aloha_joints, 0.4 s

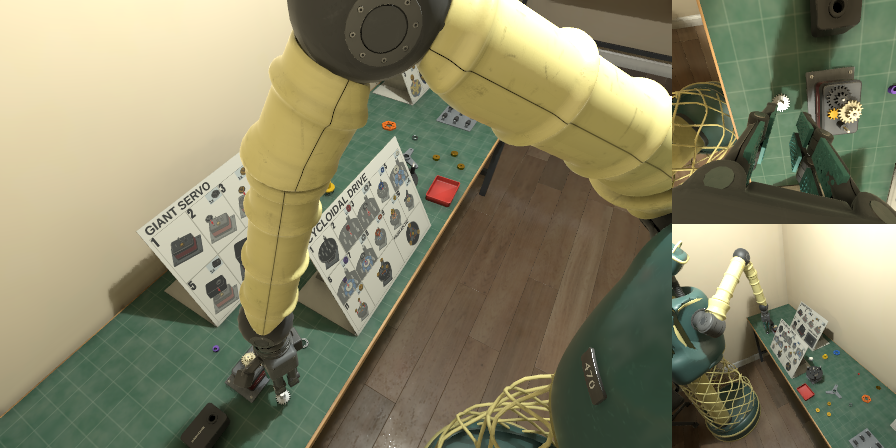R joints 125 -16 8 112 10 -12 144, 634 -51 88, 0 0 -100, 68 -73 0, 28. Torso joints 735. Base. Camera 468 231 880, 12 -66 -74, -98 -17 -1
[2.185, -0.272, 0.144, 1.950, 0.174, -0.211, 2.522, 0.25, 0.735, 0.000, 0.000, 0.000]

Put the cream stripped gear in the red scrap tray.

[2.188, -0.225, 0.106, 1.882, 0.149, -0.293, 2.489, 0.25, 0.735, 0.000, 0.000, 0.000]
